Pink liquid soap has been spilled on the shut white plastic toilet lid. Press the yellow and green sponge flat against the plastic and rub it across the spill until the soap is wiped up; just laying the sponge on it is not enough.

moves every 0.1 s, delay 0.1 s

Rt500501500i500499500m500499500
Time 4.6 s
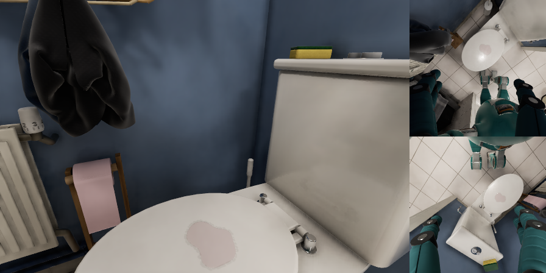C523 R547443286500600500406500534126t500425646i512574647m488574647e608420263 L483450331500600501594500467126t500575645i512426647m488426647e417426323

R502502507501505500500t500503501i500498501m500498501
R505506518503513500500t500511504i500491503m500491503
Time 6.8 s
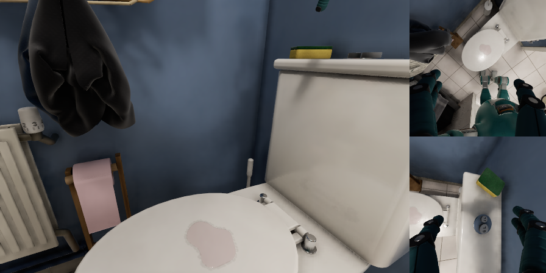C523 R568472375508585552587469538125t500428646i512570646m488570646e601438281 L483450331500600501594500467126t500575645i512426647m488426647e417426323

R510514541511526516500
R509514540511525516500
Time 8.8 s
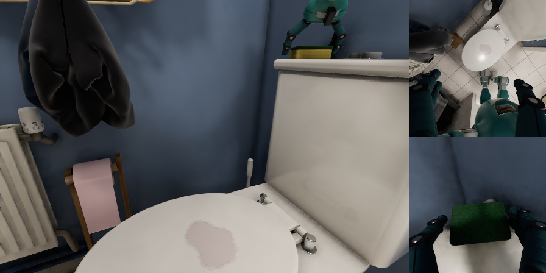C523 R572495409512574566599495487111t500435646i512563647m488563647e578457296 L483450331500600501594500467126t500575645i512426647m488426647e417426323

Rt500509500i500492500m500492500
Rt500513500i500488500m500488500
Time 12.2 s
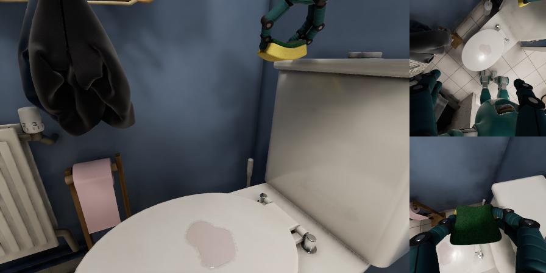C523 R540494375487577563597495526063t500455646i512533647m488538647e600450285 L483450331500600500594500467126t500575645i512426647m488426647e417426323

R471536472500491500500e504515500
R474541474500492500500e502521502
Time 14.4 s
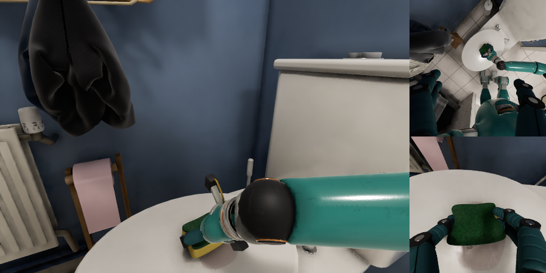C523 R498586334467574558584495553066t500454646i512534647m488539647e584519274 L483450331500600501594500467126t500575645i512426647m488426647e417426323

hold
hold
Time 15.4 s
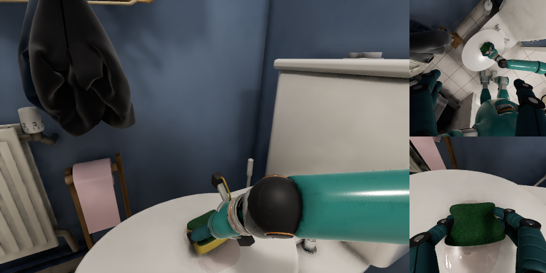C523 R502587337466574558584496554067t500453646i512535647m488538647e586518274 L483450331500600501594500467126t500575645i512426647m488426647e417426323

R522502488
R515502480
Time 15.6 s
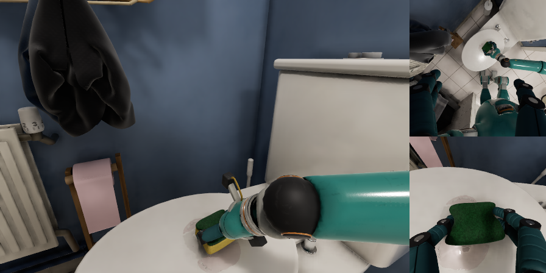C523 R507587336466574558584496554067t500453646i512535647m488538647e590518273 L483450331500600501594500467126t500575645i512426647m488426647e417426323

R505502475
R495502474
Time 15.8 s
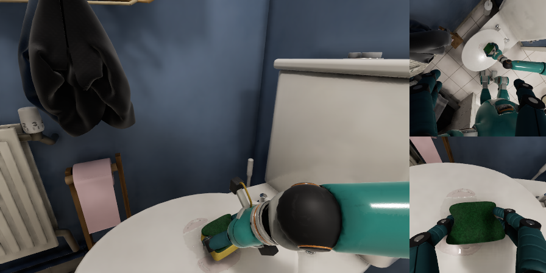C523 R510587332466574558584495554067t500453646i512535647m488539647e594518270 L483450331500600501594500467126t500575645i512426647m488426647e417426323

R484502478499500500500
R476502485t500506500
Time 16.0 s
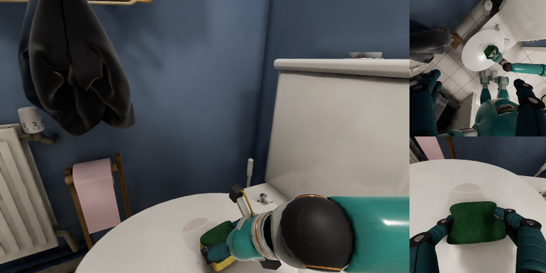C523 R508587326466574558584495554067t500453646i512535647m488539647e595521267 L483450331500600501594500467126t500575645i512426647m488426647e417426323

R472502494
R472502505
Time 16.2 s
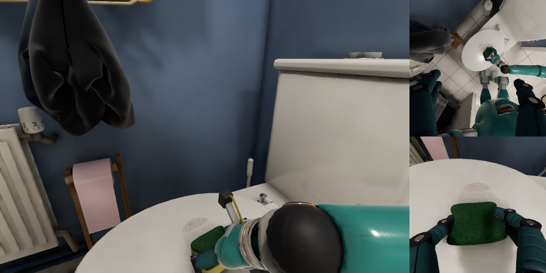C523 R503587324466574558584495554067t500454646i512536647m488540647e592523266 L483450331500600501594500467126t500575645i512426647m488426647e417426323

R475502516
R482501525
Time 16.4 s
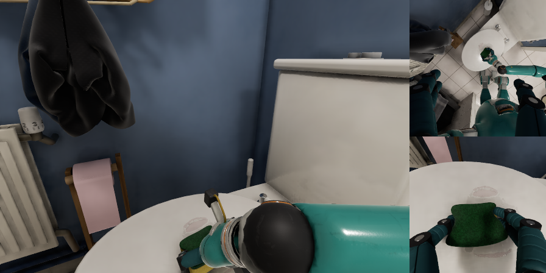C523 R497587326466574558584496554067t500454646i512536647m488540647e587525267 L483450331500600501594500467126t500575645i512426647m488426647e417426323

R492501530
R502501532
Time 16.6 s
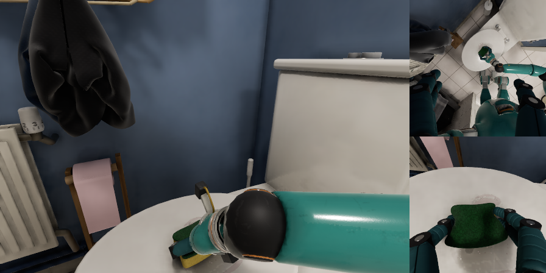C523 R493587331466574558584496554066t500454646i512536647m488539647e582525270 L483450331500600501594500467126t500575645i512426647m488426647e417426323

R512501532
R521501528
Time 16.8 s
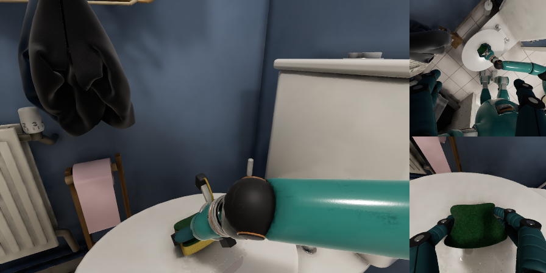C523 R494587338466574558584496554066t500454646i512535647m488538647e579523273 L483450331500600501594500467126t500575645i512426647m488426647e417426323

R530502522
R535502512
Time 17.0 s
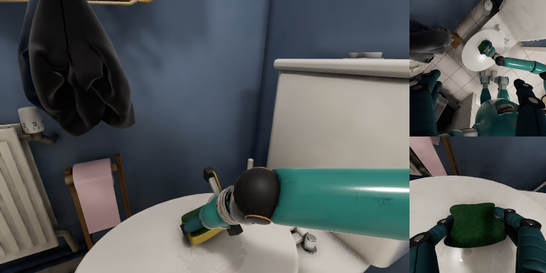C523 R499587343466574558584496555066t500453646i512535647m488538647e580521274 L483450331500600501594500467126t500575645i512426647m488426647e417426323

R537502501
R535502490
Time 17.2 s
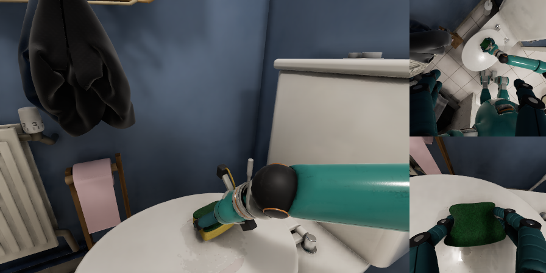C523 R506587345466574558584496554067t500453646i512535647m488538647e585520274 L483450331500600501594500467126t500575645i512426647m488426647e417426323

R530502480
R524503473
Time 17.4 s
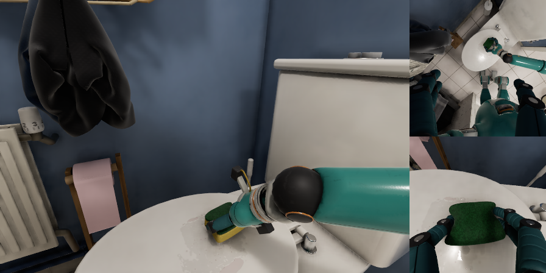C523 R514587341466574558584496554067t500453646i512535647m488538647e594520269 L483450331500600501594500467126t500575645i512426647m488426647e417426323

R516503467
R506503464
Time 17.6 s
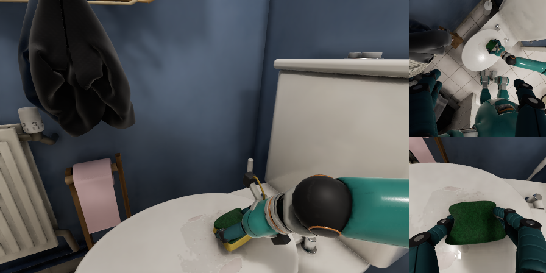C523 R518587335466574558584496554067t500453646i512535647m488538647e599521263 L483450331500600500594500467126t500575645i512426647m488426647e417426323

R497503464i500496499
R488503466
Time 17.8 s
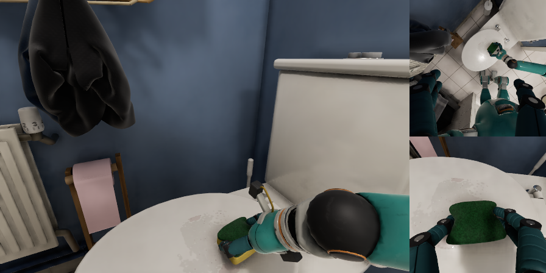C523 R517587327466574558584496554067t500453646i512536647m488539647e600524259 L483450331500600500594500467126t500575645i512426647m488426647e417426323

R480503469
R473502475t500506500m500493500
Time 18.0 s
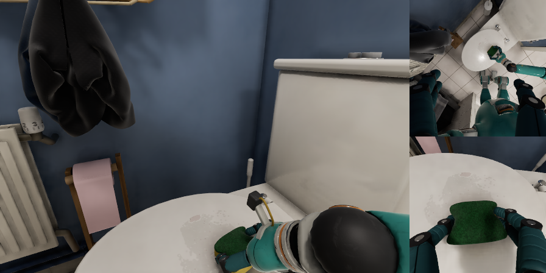C523 R515587322466574558584495554067t500454646i512537647m488540647e600525257 L483450331500600500594500467126t500575645i512426647m488426647e417426323

R467502483t500507500i500494500
R464502491
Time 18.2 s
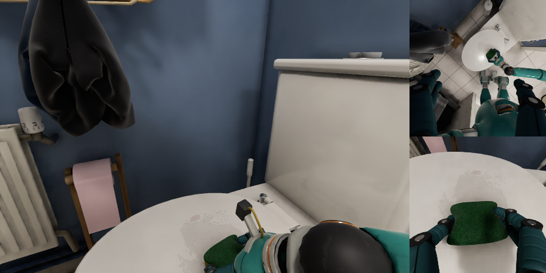C523 R509587318466574558584495554067t500454646i512537647m488540647e597529254 L483450331500600501594500467126t500575645i512426647m488426647e417426323

R464502500m500492499
R465502509t500505500
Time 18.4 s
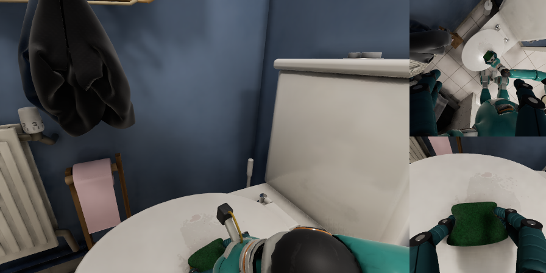C523 R501588317467574558584495554066t500456646i512537647m488540647e591532254 L483450331500600501594500467126t500575645i512426647m488426647e417426323

R468502518t500504500
R474501523
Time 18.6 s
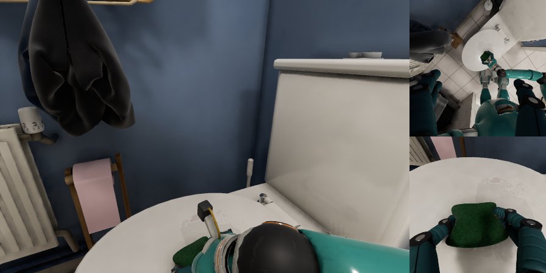C523 R494588319466574558584495554065t500456646i512536647m488539647e584535256 L483450331500600501594500467126t500575645i512426647m488426647e417426323

R482501525i500495499m500494500
R489501522
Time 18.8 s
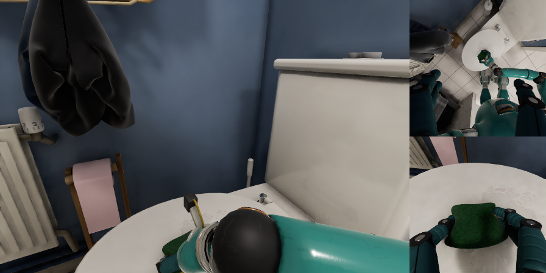C523 R489588324466574558584496554065t500455646i512536647m488539647e578535260 L483450331500600501594500467126t500575645i512426647m488426647e417426323

R495501512
R499501505m500495500
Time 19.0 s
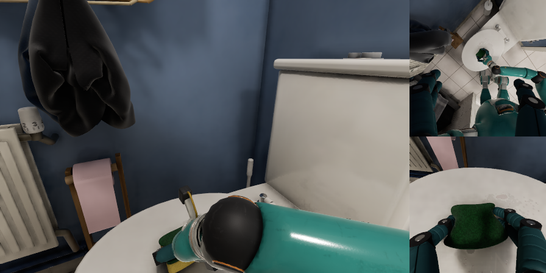C523 R487587328466574558584496554065t500455646i512535647m488538647e574534262 L483450331500600501594500467126t500575645i512426647m488426647e417426323

Rt500504500
hold
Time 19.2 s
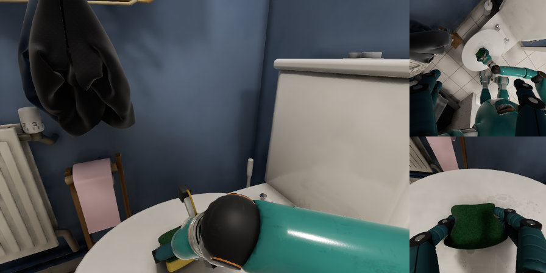C523 R487587328466574558584496554065t500455646i512535647m488538647e574534263 L483450331500600501594500467126t500575645i512426647m488426647e417426323

Ri500497500
hold
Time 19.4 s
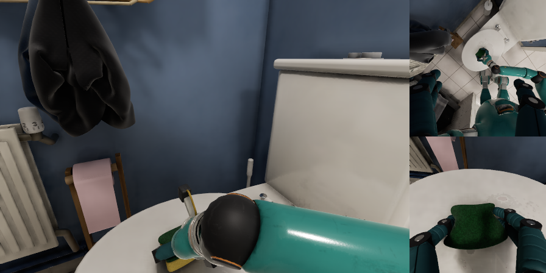C523 R487587328466574558584496554065t500454645i512535647m488538647e574534263 L483450331500600501594500467126t500575645i512426647m488426647e417426323

hold
R498502510
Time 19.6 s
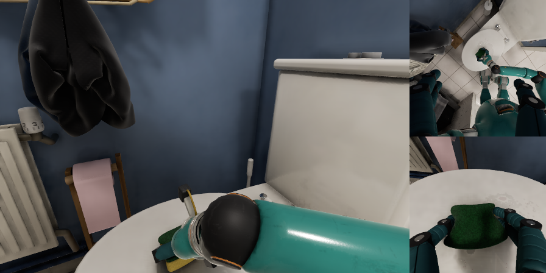C523 R487587328466574558584496554066t500454645i512535647m488538647e574534263 L483450331500600501594500467126t500575645i512426647m488426647e417426323

R495502524500501499500
R498502536
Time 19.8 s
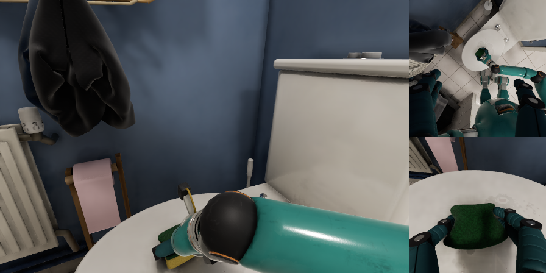C523 R486588333467574558584495554066t500454645i512535647m488538647e571533265 L483450331500600501594500467126t500575645i512426647m488426647e417426323

R505501542
R517501541
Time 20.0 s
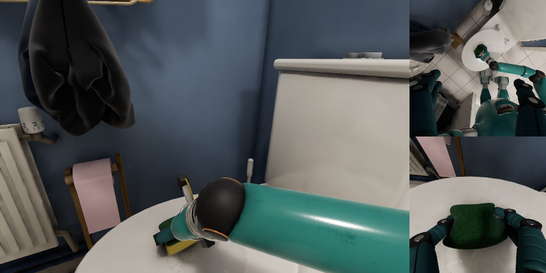C523 R486588339467574558584495554066t500453645i512535647m488538647e569532267 L483450331500600501594500467126t500575645i512426647m488426647e417426323

R528502537
R537502528
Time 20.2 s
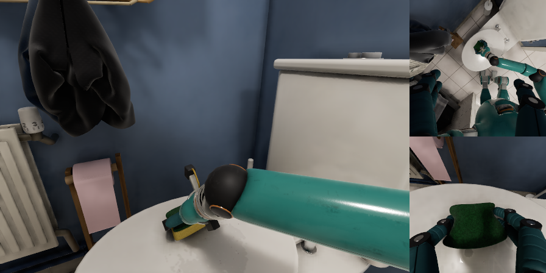C523 R491588349467574558584496554067t500453645i512535647m488537647e569527272 L483450331500600501594500467126t500575645i512426647m488426647e417426323

R544502519
R548502507
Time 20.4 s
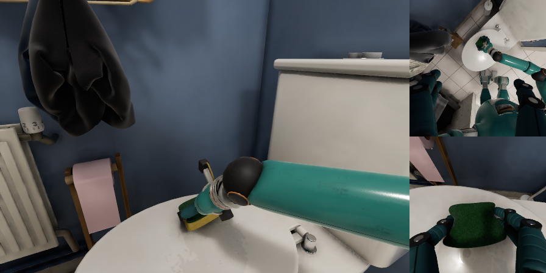C523 R497588352467574558584495554067t500452645i512535647m488537647e571526272 L483450331500600501594500467126t500575645i512426647m488426647e417426323

R548502497
R545503485499500499500
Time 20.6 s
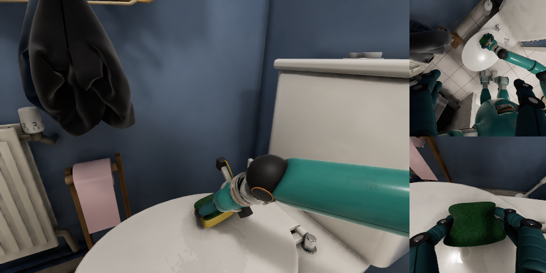C523 R509588353467574559584495554067t500452645i512536647m488537647e582525270 L483450331500600501594500467126t500575645i512426647m488426647e417426323

R541503476
R534503468
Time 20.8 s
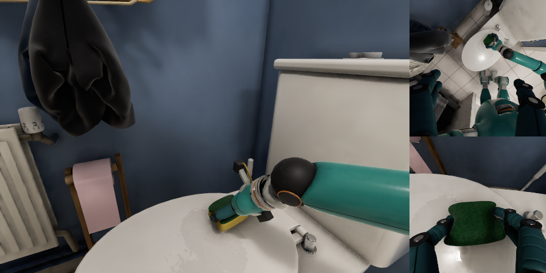C523 R516588350467574558584495554067t500452645i512536647m488537647e586525268 L483450331500600501594500467126t500575645i512426647m488426647e417426323

R526503461
R516503456
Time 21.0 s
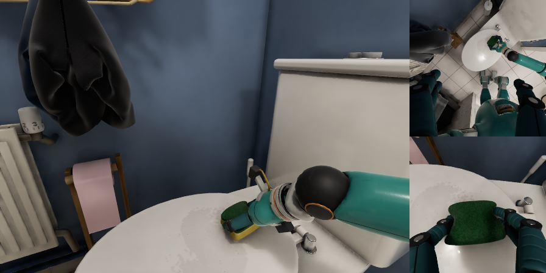C523 R523588340467574558584495554067t500453645i512536647m488538647e597527258 L483450331500600500594500467126t500575645i512426647m488426647e417426323

R507503454
R496503454t500507500
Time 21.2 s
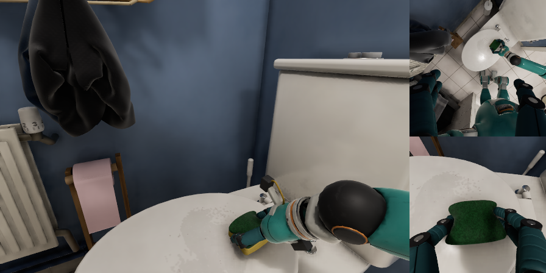C523 R525588333467574558584495554067t500453645i512536647m488538647e599528254 L483450331500600500594500467126t500575645i512426647m488426647e417426323

R486503455t500507500i500494499m500494499
R476503460t500507500
